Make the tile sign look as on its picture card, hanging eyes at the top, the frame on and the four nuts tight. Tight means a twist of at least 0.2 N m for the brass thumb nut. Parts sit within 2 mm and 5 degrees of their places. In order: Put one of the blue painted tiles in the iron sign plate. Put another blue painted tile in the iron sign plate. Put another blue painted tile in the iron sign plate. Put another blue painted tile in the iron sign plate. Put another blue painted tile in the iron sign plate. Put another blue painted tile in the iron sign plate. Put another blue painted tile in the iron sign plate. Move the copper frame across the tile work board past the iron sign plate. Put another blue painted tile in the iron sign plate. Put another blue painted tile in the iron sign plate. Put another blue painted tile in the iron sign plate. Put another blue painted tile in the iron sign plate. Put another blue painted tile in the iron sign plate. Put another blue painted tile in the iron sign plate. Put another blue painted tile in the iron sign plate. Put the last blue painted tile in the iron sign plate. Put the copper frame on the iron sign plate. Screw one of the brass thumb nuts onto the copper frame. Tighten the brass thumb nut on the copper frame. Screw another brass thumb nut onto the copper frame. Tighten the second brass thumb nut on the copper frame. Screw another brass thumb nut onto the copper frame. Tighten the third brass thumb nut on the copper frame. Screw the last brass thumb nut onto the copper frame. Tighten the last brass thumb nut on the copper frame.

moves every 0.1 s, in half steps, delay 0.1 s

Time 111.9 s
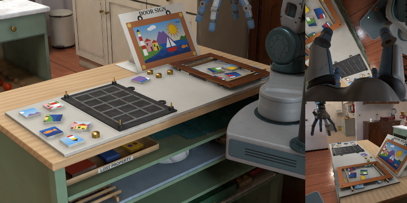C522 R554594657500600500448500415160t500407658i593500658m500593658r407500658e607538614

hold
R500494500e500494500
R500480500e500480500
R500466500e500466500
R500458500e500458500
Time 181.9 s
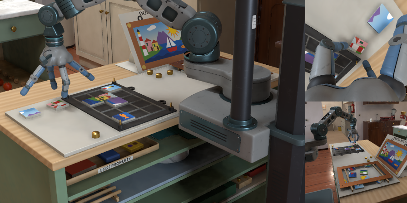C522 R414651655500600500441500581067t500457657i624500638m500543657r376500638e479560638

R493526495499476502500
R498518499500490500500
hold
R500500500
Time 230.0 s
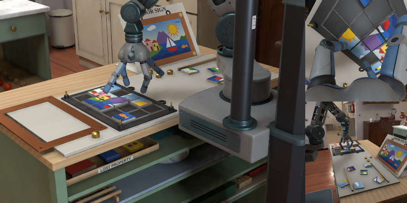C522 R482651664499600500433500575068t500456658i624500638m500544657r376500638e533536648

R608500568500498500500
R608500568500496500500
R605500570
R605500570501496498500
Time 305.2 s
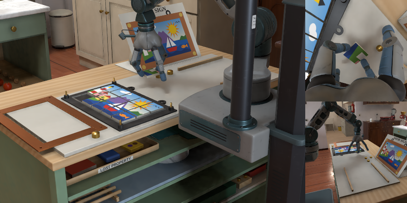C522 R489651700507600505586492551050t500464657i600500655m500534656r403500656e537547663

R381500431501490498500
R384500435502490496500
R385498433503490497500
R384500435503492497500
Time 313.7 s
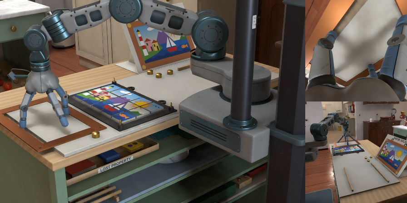C522 R408662624500600501577499564136t500418662i624500638m500573663r376500638e476573626

R496496498
R498494499m500561464
hold
hold
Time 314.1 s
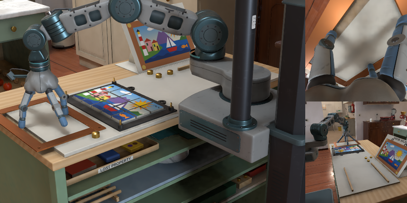C522 R408661624500600501577499564136t500417662i624500638m500572664r376500638e476573626

hold
R500494500
R500488500t500460477
R500480500
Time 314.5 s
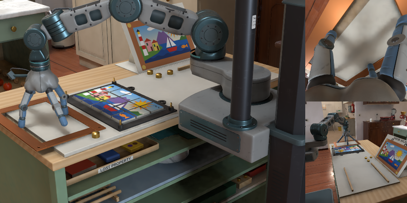C522 R408661624500600501577500564136t500417662i624500638m500572664r376500638e476573627

R501472498
R501466498
R502462501e506490502
R507456505e515486506
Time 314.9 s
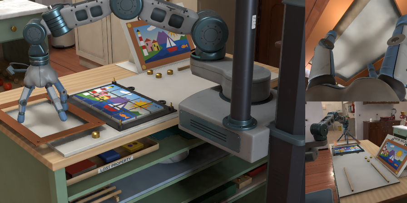C522 R408656623500600500577500564136t500417662i624500638m500572664r376500638e477570627

R513452510
R524454514t500461477
R537462522
R554478531
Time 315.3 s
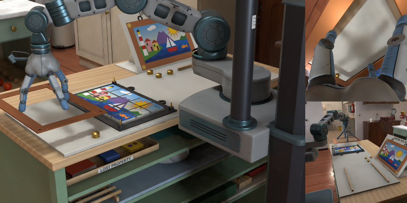C522 R410647625499600501577500564136t500417662i624500638m500572664r376500638e481566628

R568490539498500499500t500460478
R580496546t500459478
R590496550t500459477
R596496555
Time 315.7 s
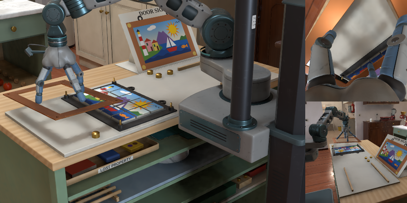C522 R424644633499600500577500564136t500416661i624500638m500571664r376500638e493558634

R598496556e586466533
R596496555
R595496552t500460477
R584498548
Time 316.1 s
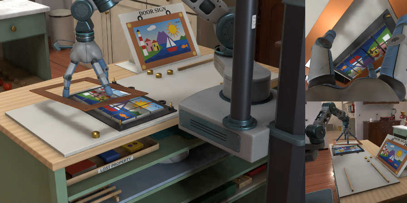C522 R444644644499600500577501564136t500415660i624500638m500570664r376500638e511550641

R574500541
R560508533
R548514526
R531520519
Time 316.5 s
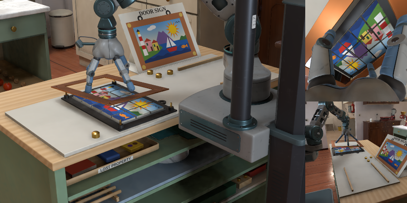C522 R460645653499600500577501564136t500415661i624500638m500570664r376500638e523545645

R517524511
R509522504
R502514501
R502506501
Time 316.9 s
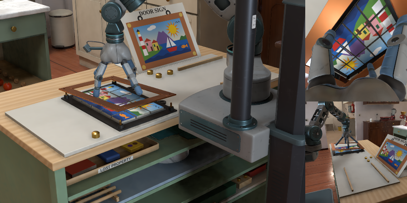C522 R465650656500600500577500564136t500415661i624500638m500570664r376500638e525546646

hold
R500500500
hold
hold
R500486500
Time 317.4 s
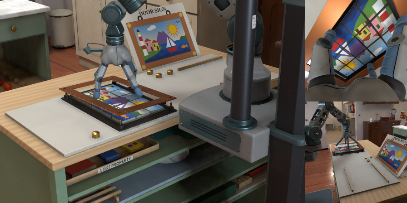C522 R465651656500600500577500564136t500414660i624500638m500570664r376500638e524546646

R503478499
R504494500506502500500
R504516502513502501500
R502518501
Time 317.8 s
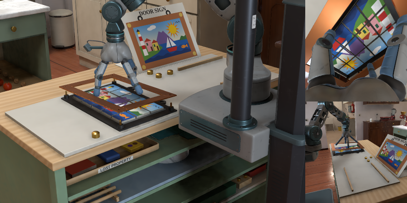C522 R465649656500600502577499563136t500414660i624500638m500570664r376500638e525545645

R500508500
hold
hold
hold
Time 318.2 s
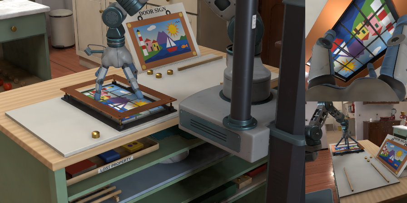C522 R465652656500600505577497563136t500414660i624500638m500570664r376500638e524546644

R500498500501500498500
R499500502
R499500502501498498500
hold
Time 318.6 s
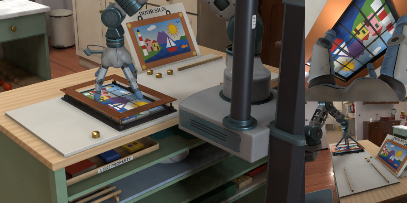C522 R465652656501600506577496563136t500414660i624500638m500570664r376500638e523546644

hold
hold
R503498499501500503500
R503500497502500505500
R503500499
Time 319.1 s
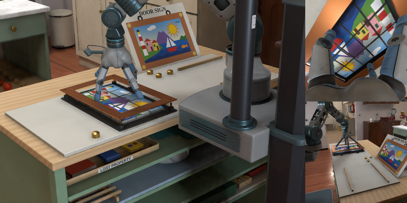C522 R465652656500600506577496564136t500414660i624500638m500569664r376500638e524546644

R500502500
R500504500
R500504500
R500504500
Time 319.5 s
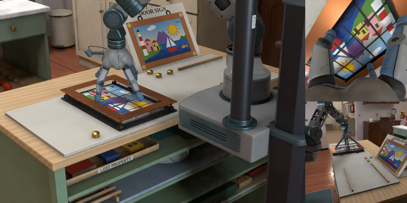C522 R466653656499600507577497564136t500414660i624500638m500569664r376500638e524546644

R500504500
R500504500
R500504500
R500506500
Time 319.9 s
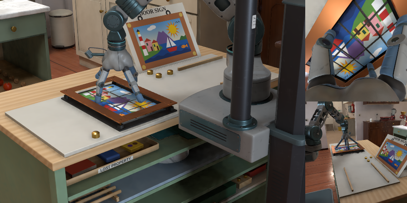C522 R466654656499600507577497564136t500414660i624500638m500569664r376500638e524546644

R500506500
R500504500
R500502500e502506501
R500502500
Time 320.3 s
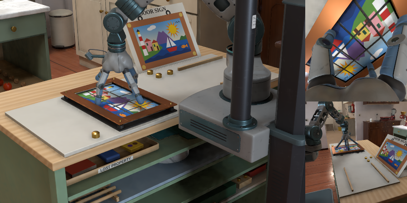C522 R465656656499600507577497564136t500414660i624500638m500569664r376500638e523547644

hold
hold
Rt500481489m500540482
R500500500t500499495m500517491
Rt500504497m500511493
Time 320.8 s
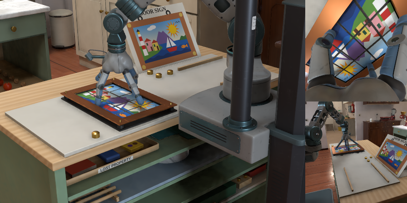C522 R465656656499600507577497564136t500415659i624500638m500571663r376500638e523548644

R501502498t500509499m500500496
Rt500515501m500488500
Rt500507502m500491502
Rt500518501i497500503m500473501r503500502
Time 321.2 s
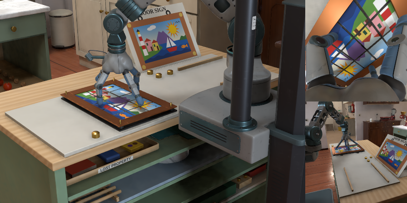C522 R465657656499600507577497564130t500425657i624500638m500575657r376500638e523548644

Rt500504500i499500500m500493500r500500499
Rt500513499i498500502m500481499r503500502
Rt500495499i501500499m500510499r498500498
Rr499500500
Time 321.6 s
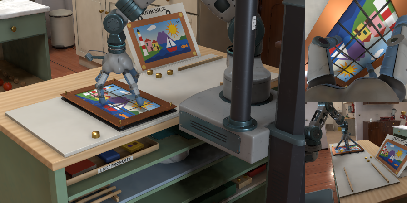C522 R465657656499600507577497564102t500436658i622500640m500558658r378500639e523548644

hold
R500496500i501500499r499500499
R500488500
R502476501494500498500
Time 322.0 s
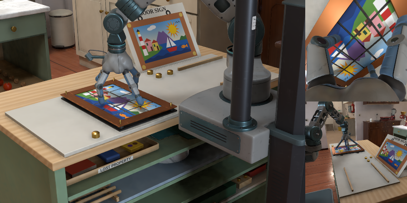C522 R465656656499600507577497564120t500430657i623500639m500570658r376500638e523548644

R502468501486500497500
R499464502487500499500
R499466502494500500500
R500474500
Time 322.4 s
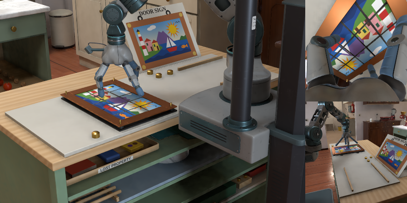C522 R466650656499600500577500564121t500430657i624500639m500570658r376500638e525546646

hold
hold
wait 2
Rt500499500m500501500r501500501
Rt500494501i494500505m500506501r507500506
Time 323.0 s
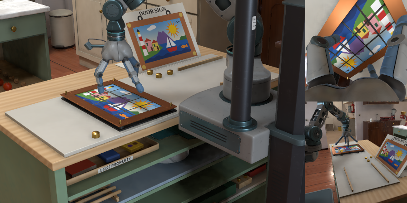C522 R466647656500600500577500564121t500430657i624500638m500570658r376500638e526545646

Rt500487501i483500512m500514501r517500513
Rt500483501i475500517m500520500r526500517
Rt500484499i475500514m500518499r525500514
Rt500489499
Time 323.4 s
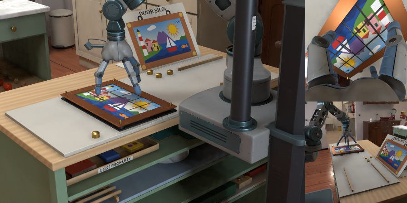C522 R466647656500600500577500564153t500414659i606500652m500586659r394500652e526545646

hold
hold
hold
R505502509500494500500t500510500i489500501m500490500r511500501
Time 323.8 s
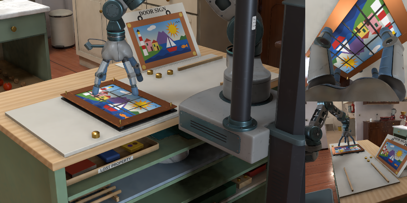C522 R466647656500600500577500564160t500406658i594500657m500594658r406500657e526545646

R511502522500484500500t500512500i487500501m500488500r513500501
R521504543500468500500t500511500i488500500m500489500r512500500
R530506562500454500500t500510499i490500499m500490499r510500499
R542508587500436500500t500511499i490500499m500489499r510500499
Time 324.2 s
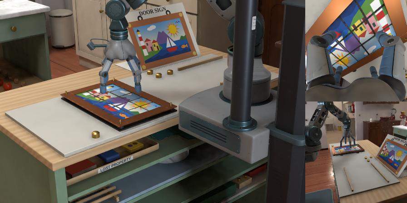C522 R469648662500600500565500576144t500419658i581500658m500582658r419500658e528545648

R552508604500420500500t500511500i489500500m500489500r511500500
R560506616500410500500t500512500i488500500m500488500r512500500e537512548
R563502621500406500500t500513500i488500500m500488500r512500500e538516550
R565500624500404500500t500512500i488500500m500488500r512500500e534518553
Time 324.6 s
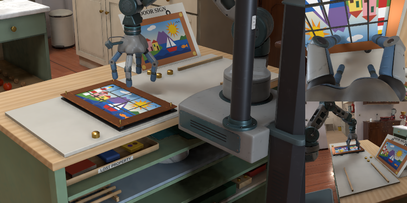C522 R480649684500600499512501599116t500433658i568500658m500569658r432500658e534546656

R564502624502404501500t500512500i488500500m500488500r512500500
R561502620502408501500t500512500i488500500m500488500r512500500
R556502612502414501500t500512500i488500500m500488500r512500500
R546510593501426498500t500512500i488500500m500488500r512500500
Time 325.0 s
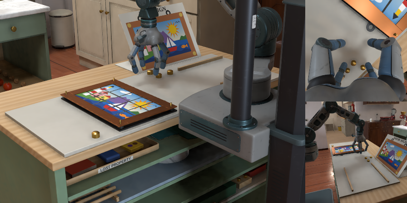C522 R493650710500600499448500585086t500449657i554500658m500555658r446500658e541550667

R537518574501442498500t500512500i488500500m500488500r512500500
R525524549503460499500t500512500i488500500m500488500r512500500
R516526530502476501500t500511500i488500500m500487500r513500500
R507516514502490501500t500505500i489500500m500488500r511500500
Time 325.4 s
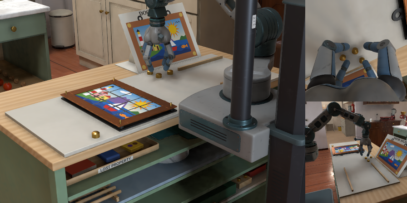C522 R500654724500600499420500559058t500464658i540500658m500541658r460500658e543555676

R500506504t500504500i494500500m500494500r506500500
Ri498500499m500498499r502500499
Rt500506499i494500498m500494498r506500498
Rt500501500i498500500m500498500r502500500
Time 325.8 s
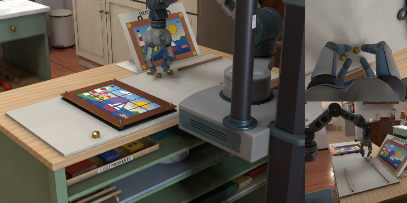C522 R501655725500600500418500557044t500469658i532500657m500532657r468500657e543556677

R500510500
R497528501
R497538503
R499532502t500499500
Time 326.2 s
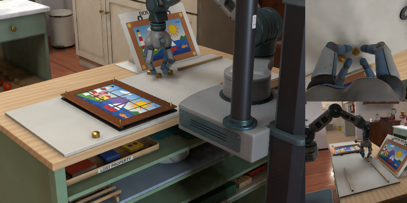C522 R500659725500600500418500558041t500470657i530500657m500531657r470500657e542557678

R499518502
R502508501
R500502500
hold
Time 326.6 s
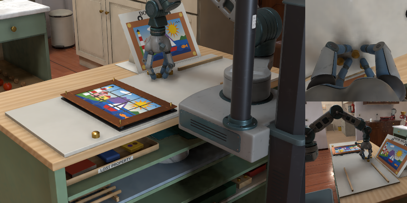C522 R500662725500600500418500558042t500469657i530500657m500531658r470500657e541560679

hold
Rt500512500i488500500m500488500r512500500
hold
Rt500504499i497500499m500497499r503500499
Rt500504498i492500497m500492497r509500497
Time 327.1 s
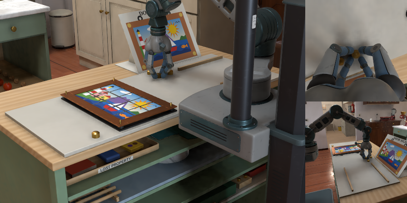C522 R500662725500600500418500558023t500479658i521500658m500522658r478500658e541559679

Rt500508496i487500494m500486494r514500494
R500498500t500511496i483500493m500483493r517500493
R499490502t500506498i490500496m500490496r511500496
R502480501e509496495
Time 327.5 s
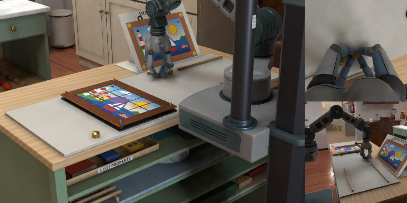C522 R500662725500600500418500558019t500481656i519500656m500519657r480500657e541559679

R502468496500494500500e514490488
R503460488500488500500
R502454475500474500500
R503452460500458500500
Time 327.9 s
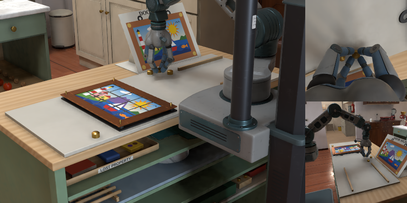C522 R500655724500600500415500552020t500480657i519500657m500519657r480500657e543557677

R506460444500438500500
R509480426498420499500t500507497i488500495m500488495r513500494
R511494411499406497500t500508497i487500494m500487494r514500493
R511500405501398498500t500509496i486500493m500486493r515500492
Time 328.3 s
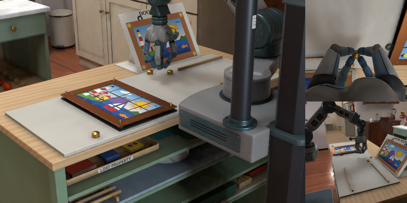C522 R502649711500600500400500506020t500480657i519500657m500519657r480500657e548550669

R512500403500394500500
R513500401498394499500e528478447
R511500401498394499500
R511498401498394499500
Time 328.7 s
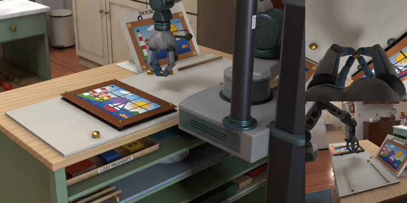C522 R504649690500600501424500435019t500481657i519500657m500519657r481500657e553543657

R508498402498394499500
R511500401499394497500
R513500399500394500500
R513500401500394500500
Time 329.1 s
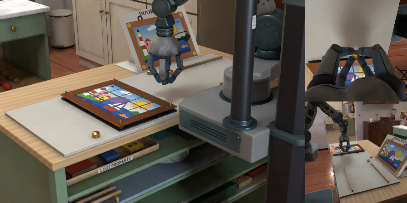C522 R506649669500600500491500400019t500481657i519500657m500519657r481500657e557538647

R514498404498396499500
R512498408498400499500e516488466
R510500418500412500500e513492469
R509500432500428500500e507494477
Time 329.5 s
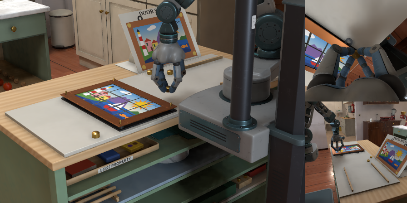C522 R509649649500600500560500420019t500481657i519500657m500519657r481500657e560535639

R505506452498446499500
R504516469498466499500
R503520482500482500500
R502518494t500507497i488500495m500488494r513500494
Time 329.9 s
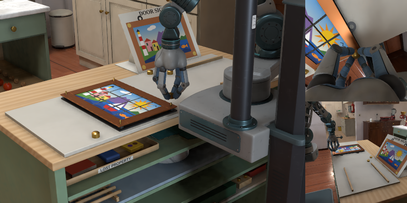C522 R510651640500600500584500445019t500481657i519500657m500519657r481500657e560534635

R500512500t500505498i491500496m500490496r510500495e486498507
R499504502498500499500
R497500501
Rm500490495
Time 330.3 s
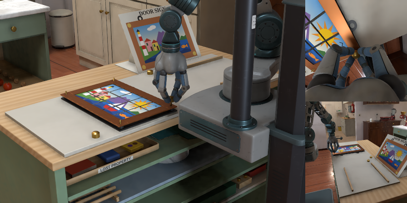C522 R510653640500600500585500447020t500480657i519500657m500519657r480500657e558534636

hold
R500500500500496500500
R500504500500472500500
R502508501500450500500
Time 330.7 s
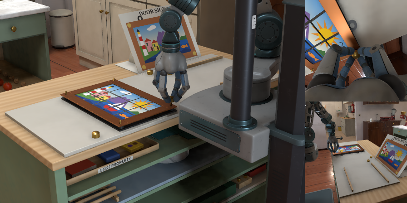C522 R510653640500600500586500450020t500480657i519500657m500519657r480500657e558534636

R501510503500460500500t500506497i490500495m500489495r511500494
R499512502t500507497i488500494m500488494r513500494
R500512500t500508496i486500493m500486493r514500493
R500512500t500505498i490500496m500490496r511500496
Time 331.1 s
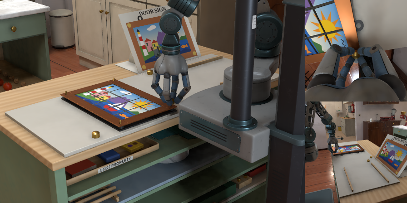C522 R510656640500600500595500470019t500481657i519500657m500519657r481500657e556534637

R500508500
R500506500m500490495r511500495
Rt500506497i489500495m500488494r512500494
Rt500507497i487500494m500487494r514500493
Rt500508496i486500493m500486493r515500492
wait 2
R500502500500548500500
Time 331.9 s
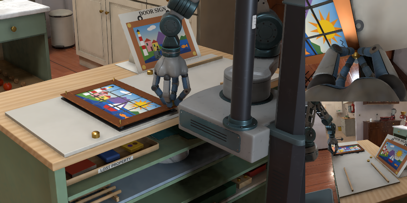C522 R510657640500600500595500470019t500481656i519500657m500519657r481500657e554535637

R500502500500598500500
R500502500500622500500e505510493
R500502500500624500500
R500502500500626500500
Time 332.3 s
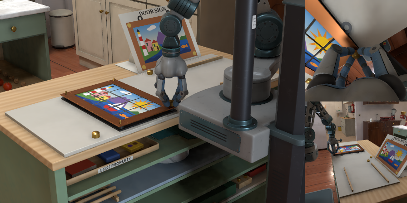C522 R510657640500600500566500425019t500481656i519500657m500519657r481500657e555535637

R500502500500626500500
R500502500500626500500
R500502500500624500500
R500502500500624500500
